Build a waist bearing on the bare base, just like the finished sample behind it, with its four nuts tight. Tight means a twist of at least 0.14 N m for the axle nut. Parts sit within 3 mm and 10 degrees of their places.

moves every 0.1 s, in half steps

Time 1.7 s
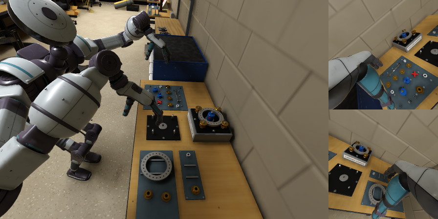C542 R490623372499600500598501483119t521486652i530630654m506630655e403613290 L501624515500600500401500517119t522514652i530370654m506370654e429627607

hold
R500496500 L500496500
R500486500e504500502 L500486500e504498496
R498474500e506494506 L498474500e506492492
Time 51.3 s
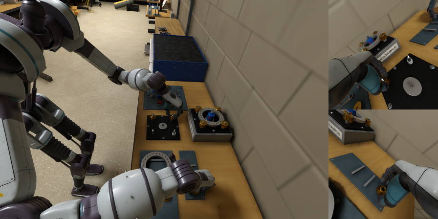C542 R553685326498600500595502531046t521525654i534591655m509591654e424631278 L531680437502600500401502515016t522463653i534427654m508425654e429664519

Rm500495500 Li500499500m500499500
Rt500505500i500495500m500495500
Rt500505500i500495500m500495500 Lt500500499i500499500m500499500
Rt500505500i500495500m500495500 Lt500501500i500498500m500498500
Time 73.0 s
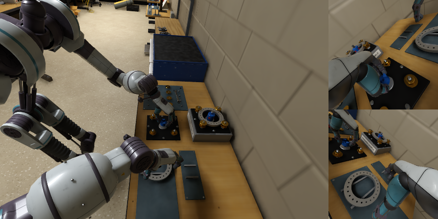C542 R513666337498600500589502546119t521478647i532640644m508632648e400603256 L517678420500600500405500531032t522469653i534417654m509416654e429666515

Rt499478483i498519486
Rt500489490i499507495m499511492
hold
Rt501499499
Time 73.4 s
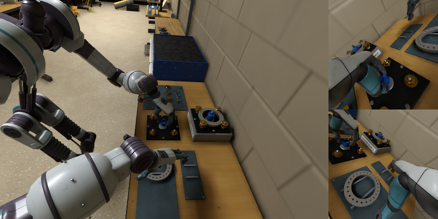C542 R513666337498600500589502546119t521456631i530660630m506659632e400603256 L517678420500600500405500531032t522469653i534417654m509416654e429666515

Rt501503501i500497503m500497504
Rt500505504i500494506m500495505 L498500502500500498500
Rm500495505 L496502502
Rt500505505i500495505m500496504 L496506502
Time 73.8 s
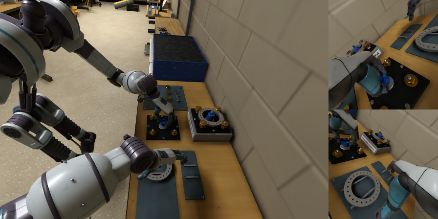C542 R513666337498600500589502546119t521460634i530655635m506655636e400603256 L516679420501600500405500531032t522469653i534417654m509416654e428666515

Rt500502501i500499500m500499500 L498508500
Rt500504502i500497502m500498501 L500512500
Rt500501502i500499501 L500512498
Rt500502501i500498502 L500512500
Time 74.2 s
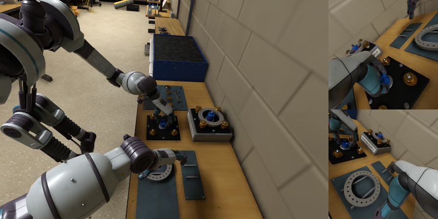C542 R513666337498600500589502546119t521463636i530652638m506653638e400603256 L516681420500600500405500531032t522469653i534417654m509416654e427666515

Rt500499500i500501500 L500510500
Rt500499500i500500499 L500510500
L500506500
L500504500
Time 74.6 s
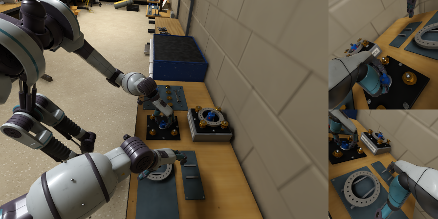C542 R513666337498600500589502546119t521463637i530652637m506653638e400603256 L516682420500600500405500531032t522469653i534417654m509416654e426667516

hold
hold
R497502510500508500500 Lt502491498i499504499m500505499
R493506524500518500500 Lt501496499i500502499m500502499
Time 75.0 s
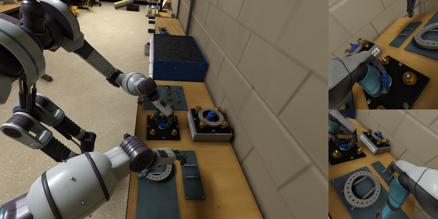C542 R513667338498600500590502543119t521463637i530652637m506653638e400604257 L516683420501600500405500531032t522469653i534417654m509416654e426667516

R485518545500534500500 Lt499500500i500499500m500499500
R480530559498548500500 Lt499501500
R480538563498550500500 Li500499500m500499500
R487538553498544500500 Lt500501500i500499500m500499500
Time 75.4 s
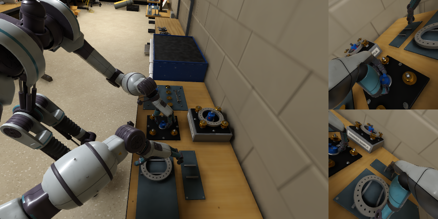C542 R509673349498600500599502513119t521463637i529652637m506653638e402617262 L516683420501600500405500531035t522471653i534415654m509414654e426667515

R492532534498526498500 Lt500502500i500498500m500498500
R495526514 L500498500t500506500i500493500m500494500
R498516502 L500486500t500508500i500491500m500492500
L500474502t500506500i500493500
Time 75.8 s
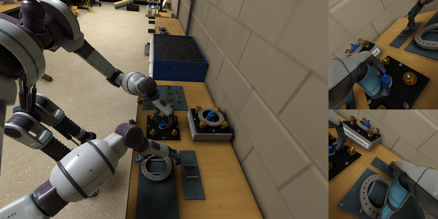C542 R508677352499600500600501506119t521463637i529652637m506653638e403626267 L516681420501600500405500531049t522477653i534408654m509408654e427667515

L499456518500498500500
L496446538500496500500
L494448564500492500500e499482542
L491464578500488500500e487482553
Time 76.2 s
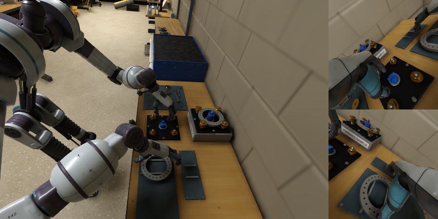C542 R509677352499600500600501506119t521463637i529652637m506653638e403626267 L515671430501600500404501527052t522478653i534406654m509406654e428664520

L494480568500490502500
L495492546500492502500
L499498522
hold
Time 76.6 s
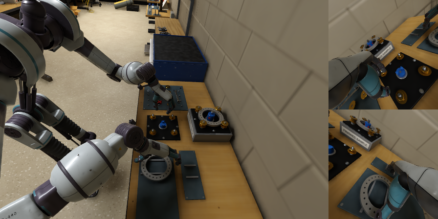C542 R508677352499600500600501506119t521463637i529652637m506653638e403626267 L514669438500600500403501523052t522478653i534406654m509406654e424662527

hold
hold
hold
Lt500504501i499494502m500505498
Lt499514501i495483502m498524484
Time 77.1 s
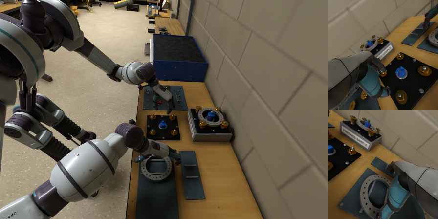C542 R509677352499600500600501506119t521463637i529652637m506653638e403626267 L514669438500600500403500523055t521481654i533402656m509409653e425662527

Lt500526501i492475501m498534465
Lt500530498i493474498m500533447
Lt501522497i493481496m501518460
Li495490496
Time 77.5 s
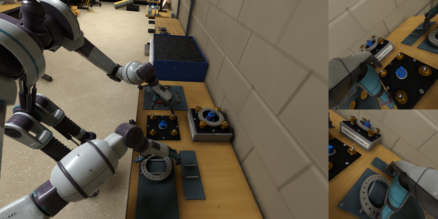C542 R509677352499600500600501506119t521463637i529652637m506653638e403626267 L514669438500600500403500523081t521511653i524373654m508446600e425662527

Li496496498m501502492
Lm500500494
Lm500499495
hold
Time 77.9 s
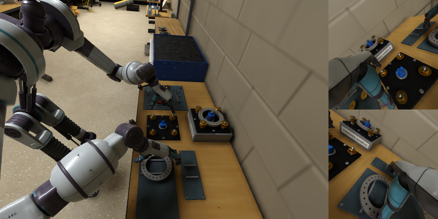C542 R509677352499600500600501506119t521463637i529652637m506653638e403626267 L514669438500600500403500523085t522513652i521370653m508446593e425662527

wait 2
R500502500 Lt500497501i500503501
R500510500 Lt500492501i500511502
R498520500502502502500e500500500 Lt500489501i500514502
R498528500 Lt500488500i500514501
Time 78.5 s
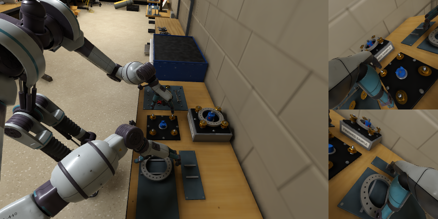C542 R508679352498600500600502505119t521463637i529652637m506653638e403626267 L514669438500600500403500523072t522506653i522380655m508446593e425662527

R500530500 Lt499489500i500511500
R500530500 Lt499489500i500511500
R500522500 Lt500489500i500511495
R500514500 Lt501490496i501511489
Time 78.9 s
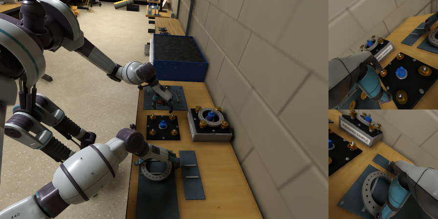C542 R508685352498600500600502505119t521463637i529652637m506653638e402628268 L514669438500600500403500523051t521493653i522396654m508446593e425662527

R500508500 Lt501489489i502510485
R500504500 Lt502489484i503509485
Lt501493486i502509491
Lt502494490i502509496
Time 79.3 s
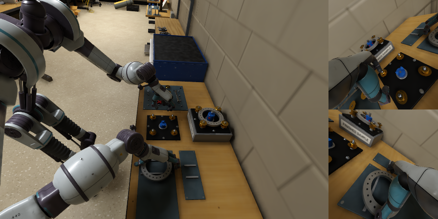C542 R508686352498600500600502505119t521463637i529652637m506653638e402628268 L514669438500600500403500523030t524478639i525409636m508446593e425662527

Lt500493495i500503499
Lt500490497i500504500
Lt500500501i500501500
Lt500501501i500504499m500500497
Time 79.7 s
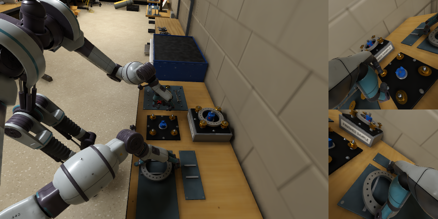C542 R508686352498600500600502505119t521463637i529652637m506653638e402628268 L514669438500600500403500523020t524470634i525415635m508446593e425662527

Lt500500499i500501500m500499500
Lt500495498m500500501
L500500502t500496498i500502500m500500501
L499498512500498500500t500499500i500500501m500500501
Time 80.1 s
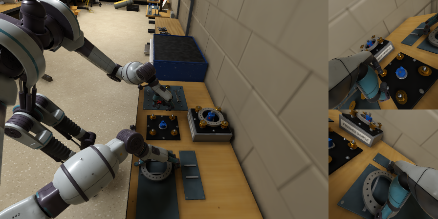C542 R508686352498600500600502505119t521463637i529652637m506653638e402628268 L514669438500600500403500523018t524469633i525416635m508446593e425662527

L496496528500496500500i500501500
L495500554500492500500t500499501i500499500
L491508578500488500500
L490514602500484500500
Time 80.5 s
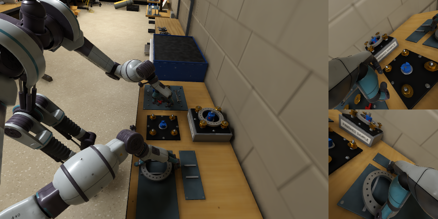C542 R508686352498600500600502505119t521463637i529652637m506653638e402628268 L513669448500600500402500517017t524469634i526416635m508445593e420661533

L487522615500484500500
L489528620502482500500e429476574
L489530610502484502500
L493532588500486502500
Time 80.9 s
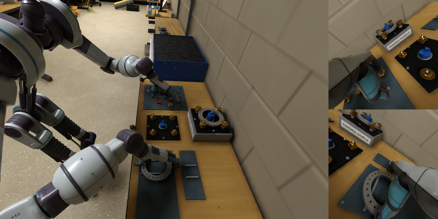C542 R508686352498600500600502505119t521463637i529652637m506653638e402628268 L511674471500600500400500506017t524468634i526416635m508445593e406657548

L494534560500490500500
L496530530
L499522510
L500512500
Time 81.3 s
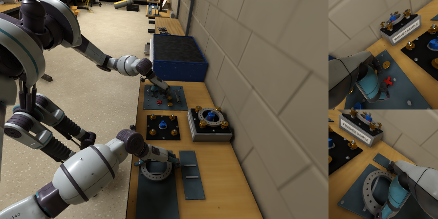C542 R508686352498600500600502505119t521463637i529652637m506653638e402628268 L510680480500600500400500501017t524468634i526416635m508445593e399656552

hold
L500502500
hold
L500502500
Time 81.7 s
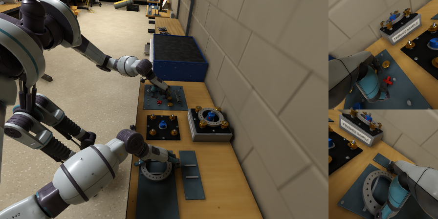C542 R508686352498600500600502505119t521463637i529652637m506653638e402628268 L510681480500600500400500501017t524468634i526416635m508445593e398657551

L500510500
L500520500
L500530500
L500532500
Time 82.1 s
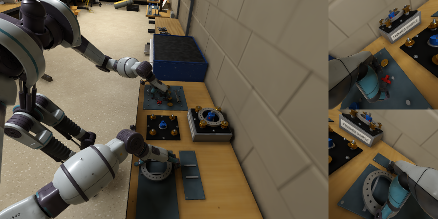C542 R508686352498600500600502505119t521463637i529652637m506653638e402628268 L510686480500600500400500501017t524468634i526416635m508445593e397657551

L500530500
L500524502
L500516502
L500508500
